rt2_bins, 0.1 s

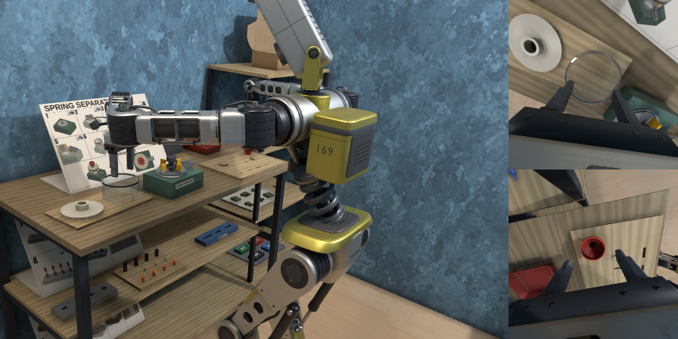R 565 -427 103, 0 0 -100, -100 -7 0, 79. L 534 240 103, 0 0 -100, 32 -95 0, 70. Base. Camera -536 1004 573, 56 -76 -33, -79 -61 8

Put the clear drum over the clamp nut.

0 128 128 128 128 128 128 72 130 129 127 128 128 141 102 128 128 128
